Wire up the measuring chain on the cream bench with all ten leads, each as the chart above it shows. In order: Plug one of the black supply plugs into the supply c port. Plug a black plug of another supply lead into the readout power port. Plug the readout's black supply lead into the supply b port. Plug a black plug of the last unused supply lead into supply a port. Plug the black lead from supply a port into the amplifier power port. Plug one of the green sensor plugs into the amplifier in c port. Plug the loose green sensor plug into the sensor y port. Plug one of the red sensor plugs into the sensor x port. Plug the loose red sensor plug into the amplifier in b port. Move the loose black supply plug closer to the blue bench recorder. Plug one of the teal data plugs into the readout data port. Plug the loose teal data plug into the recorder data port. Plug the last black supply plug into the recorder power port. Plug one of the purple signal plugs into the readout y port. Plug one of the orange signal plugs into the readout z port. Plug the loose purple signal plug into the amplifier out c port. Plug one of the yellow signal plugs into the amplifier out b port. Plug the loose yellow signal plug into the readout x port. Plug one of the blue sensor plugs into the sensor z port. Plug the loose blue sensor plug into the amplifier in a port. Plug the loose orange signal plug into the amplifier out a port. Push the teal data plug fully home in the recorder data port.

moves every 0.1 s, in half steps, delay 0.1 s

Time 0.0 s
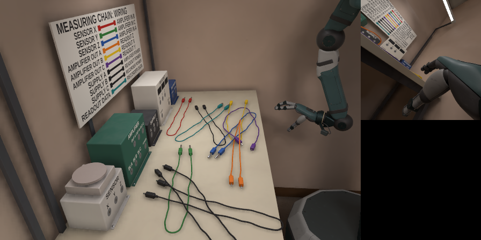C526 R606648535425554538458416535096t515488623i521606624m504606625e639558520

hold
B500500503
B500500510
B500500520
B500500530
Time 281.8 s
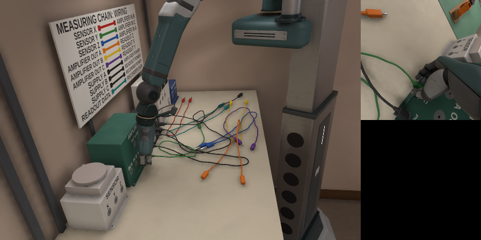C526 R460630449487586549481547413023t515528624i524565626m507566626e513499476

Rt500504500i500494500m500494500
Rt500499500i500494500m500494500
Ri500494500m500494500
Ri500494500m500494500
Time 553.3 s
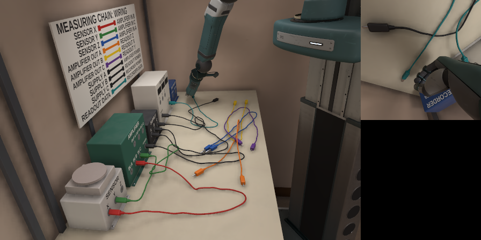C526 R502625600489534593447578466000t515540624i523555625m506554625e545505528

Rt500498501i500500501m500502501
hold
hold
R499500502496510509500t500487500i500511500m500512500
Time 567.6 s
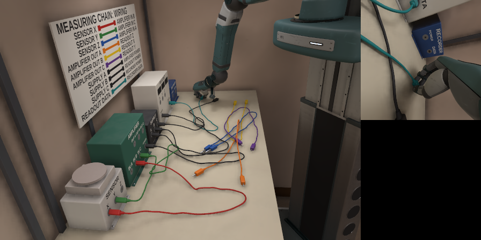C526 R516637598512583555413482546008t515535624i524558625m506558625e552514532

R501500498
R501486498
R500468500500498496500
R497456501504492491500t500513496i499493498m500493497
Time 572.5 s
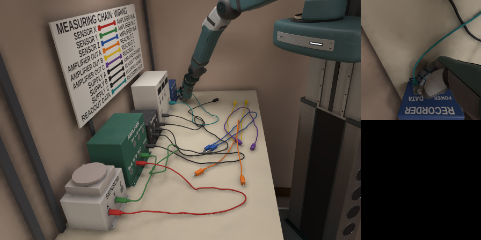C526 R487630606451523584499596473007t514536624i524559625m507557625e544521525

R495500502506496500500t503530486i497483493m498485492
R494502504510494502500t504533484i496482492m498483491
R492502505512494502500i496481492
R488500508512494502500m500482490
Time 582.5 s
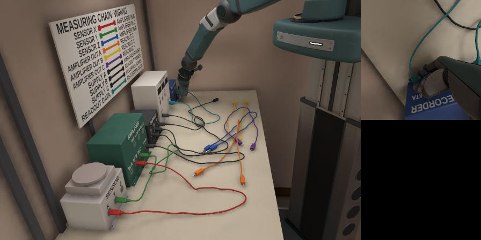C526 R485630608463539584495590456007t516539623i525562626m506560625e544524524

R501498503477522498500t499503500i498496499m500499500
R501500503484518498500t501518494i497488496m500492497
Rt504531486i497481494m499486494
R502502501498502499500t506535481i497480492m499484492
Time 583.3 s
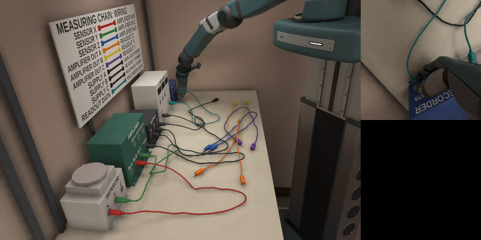C526 R485629608473549583491584447007t514539623i524562626m504560625e544528523

hold
R502502501506494502500
R500504500510492502500
R495502502502496501500
R490496505494502498500
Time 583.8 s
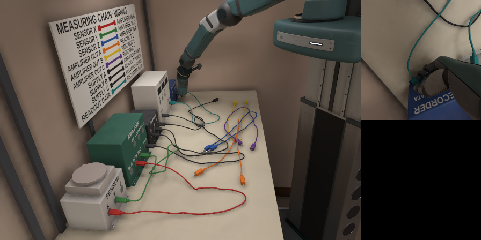C526 R485630608469546583492586449007t515539623i524562626m504559625e544527524

R485494507494502498500
R481494510
R481496510
R481496510e515564478
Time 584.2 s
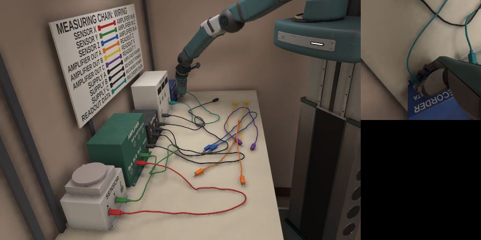C526 R484629609471549582493584447006t518540623i525564626m504560625e546534522

Re512552481
hold
R482496508
hold
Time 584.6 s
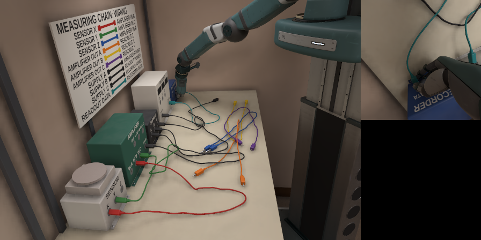C526 R484629609471550582493584447006t519541623i525564626m504560624e547541519

R484496509t501524488i496483494m501487494
R486496508502500501500t500509497i499494498m501495498e494488504
R489496507t500499500i500501500m499501500e490476509
R492498505t499496500i500503499m499502500e489466511
R497500503501504503500t499495501i500504500m498504501
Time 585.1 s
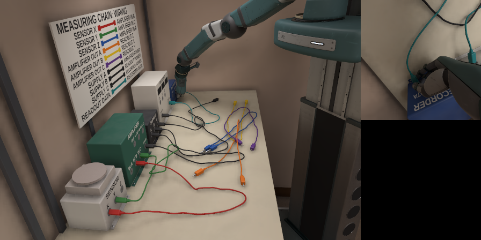C526 R484629609471550582494584447011t519538623i526567626m505561623e546535521

R502500501t499497500i500503500m499504501
R505498498499504502500t496495502i498493500m502505503
R505500498m502504502
Rt497496501i499491499m502502501
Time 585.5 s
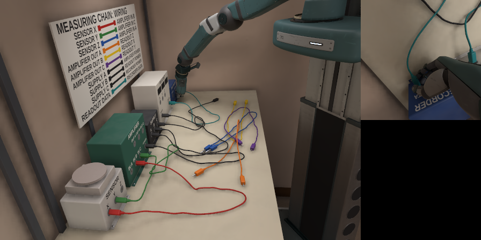C526 R485629609472549582491584447017t516532624i524564626m506566625e545530523

Rt500506498i499495498m500497499
Rt502521492i498490496m500490496
Rt504531486i497486494m499485493
Rt504528487
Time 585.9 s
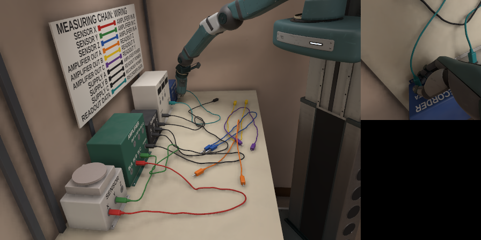C526 R485629609472549583491584447011t515536623i523560625m506564624e545530523

Rt503524490m499487495
Rt503521492i499487495m500489496
hold
hold
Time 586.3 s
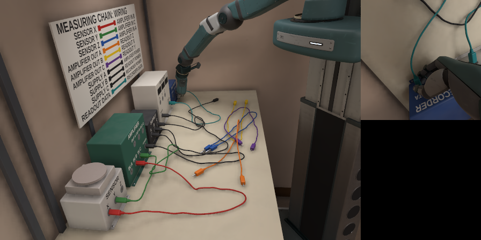C526 R485629609472549583491584447010t515536623i524560625m506564624e545530523

R494498504t501511496i498494498m500494498
R490498505502498501500t499500500i499500500m499500500
R495500502514488503500t499498500i499502500m499502500
R504504500526480505500t499497500i500502500m499502500
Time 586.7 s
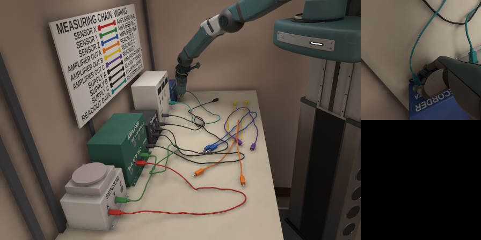C526 R484629609469546583492586450014t515535623i524562625m505565625e545529523

R512504496534476506500m500502500
R512504496538474506500
R507504498537476503500t500498500i500501500
R503506499521488501500t500497500m500497500
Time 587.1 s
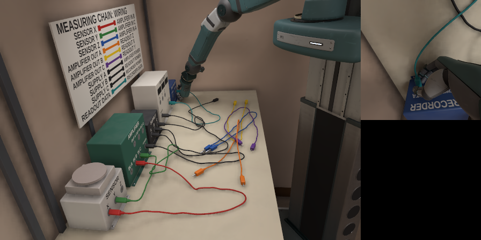C526 R485629609452521585496596474018t514533623i524564625m505567625e544523525

R500504500506496500500t501501501i500495500m501496501
R500502500
Ri500495500m501501500
Rt500503501i500500499
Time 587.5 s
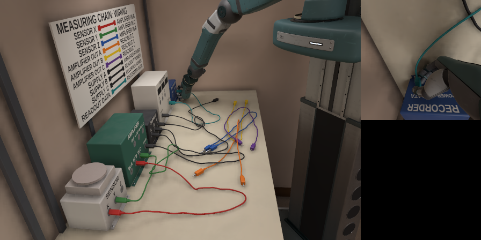C526 R485630609450519585496597476014t515533624i524560626m506564625e545524525

Rt500503501i500501500
Rt500502500i500499500m500500501
Rt501511496i499492498m500494498
Rt503524489i497485495m499487495
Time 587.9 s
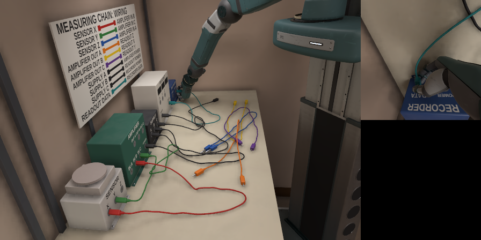C526 R485630609450519585496597476011t515536625i524560626m507564625e545524525

Rt505535481i496480491m499483491
Rm499484492
Ri496479491m499484492
hold
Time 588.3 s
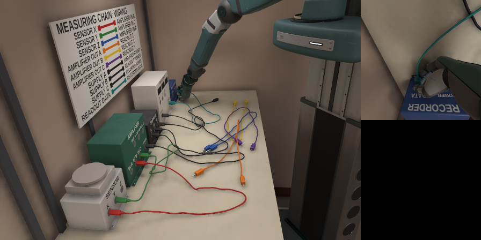C526 R485630609450519585496597476008t515538623i524559625m507562624e545524525

hold
Rt503521491i498487495m499490496
Rt500504499i500498499m500498499
Rt500498500i500502500m500502500
Rt500497500i500504500m500504500
hold
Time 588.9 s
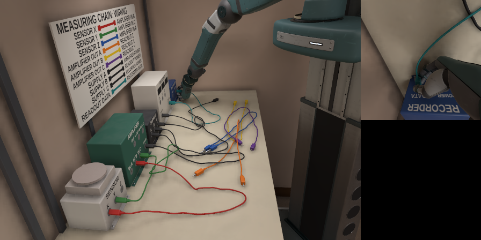C526 R485630609450519585496597476012t515535624i525561625m507564625e545524525

Ri500502500
R503502497
R510504495500502500500m500502500
R513504494
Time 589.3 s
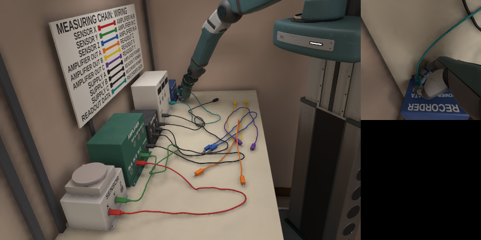C526 R486630609450519585496597476015t515534624i525563625m507565624e545523525

hold
Rm501503500
R504504500t500501501i499496500m500500501
Rt500503501i499494500m500498501
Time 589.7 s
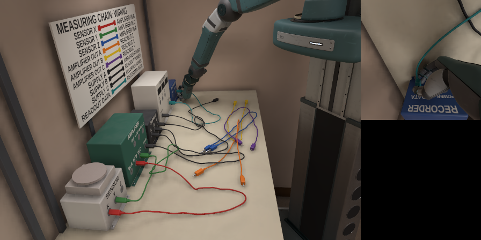C526 R487630608451519585496597476015t515534624i524563626m507565624e545522525

Rm500497501
Rt501500500m500496501
Rt501503499m499500500
Rt502515496i499493498m499496498
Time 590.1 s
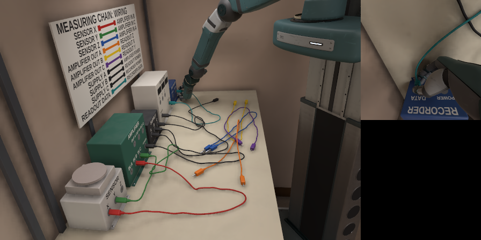C526 R487630608451519585496597476012t514533625i524559626m506562626e545523525

Rt503528489i498487495m499490494
Rt505536482i497482492m499484492
Rt505533484
Rt505531484m500486493
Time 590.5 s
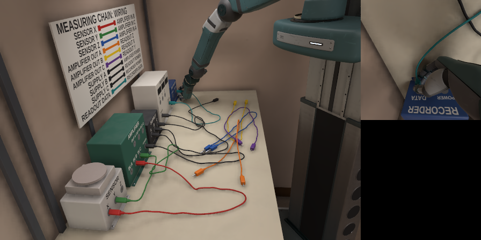C526 R487630608451519585496597476008t514537624i525558626m505561625e545523525

Rt505531485i495483493
Rt504530486i495484493m500487494
Rt504529486
Rt504529487m499488494
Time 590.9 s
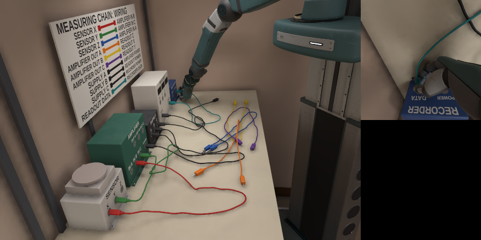C526 R487630608451519585496597476008t514537624i523559626m507561625e545523525

R500500500
R499500502
R496500505
R492500505
R487498506
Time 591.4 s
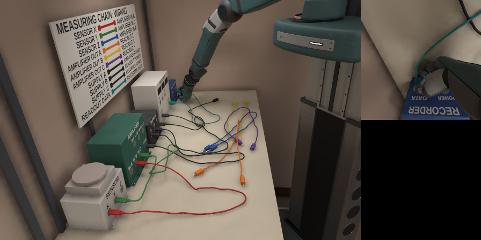C526 R487630609451519585496597476008t514537624i523559626m507561624e545524525

R485498507
R485498507
Rt504530486i497483493m499487495
R486498508502500501500
R485498507
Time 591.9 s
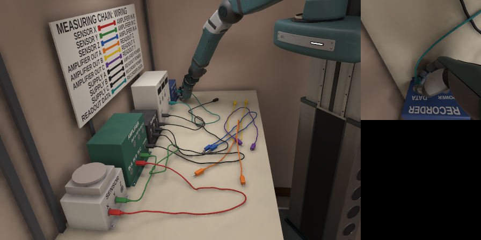C526 R487630609451519585496597476008t515537624i523559626m507561624e545524525

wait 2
R484496509
R481496510
R479496511502498501500
R477494510
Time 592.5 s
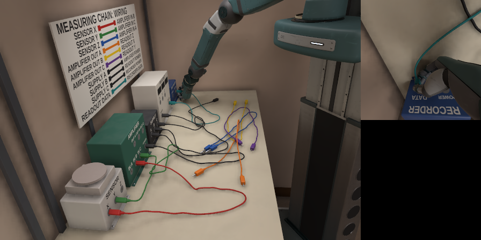C526 R486630609451519585496597476008t516537624i523559626m507561625e545525525

R477496510
hold
hold
R488496504
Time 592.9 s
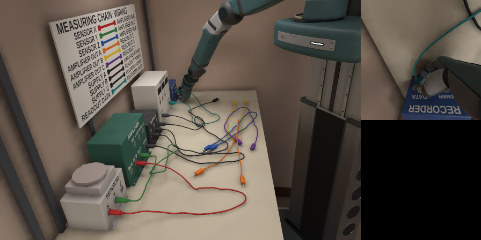C526 R486630609451519585496597476008t516537624i523559626m507561625e545526525

R496498499
R498498499499502502500
R498498499t504533483i497481492m498485492
R496498499500500500500t505535481i497480491m498484491
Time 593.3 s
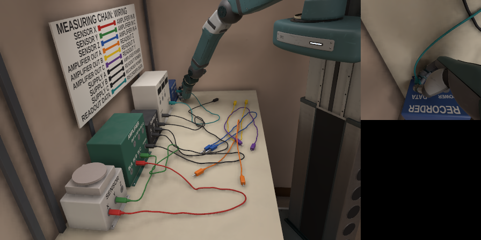C526 R486630609451518585495597476008t515537624i523559626m507562625e545524525

R496500499t505536481m499483491
hold
hold
hold
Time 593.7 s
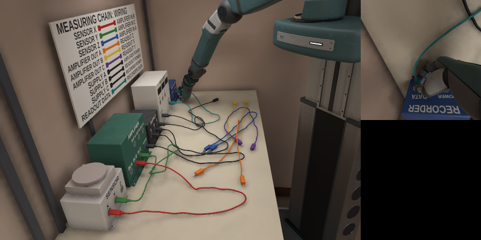C526 R486630609451518585495597476008t516537624i524559626m509561625e545524525

R491498501
R485498505
R480498507500498500500
R476496508
R475496510
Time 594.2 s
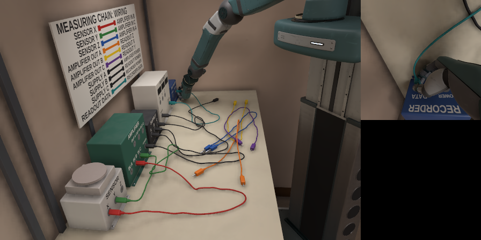C526 R485630609451519585496597476008t517537624i525559626m509561624e545526524

R472496511
R470496510502498501500
R473496509
hold
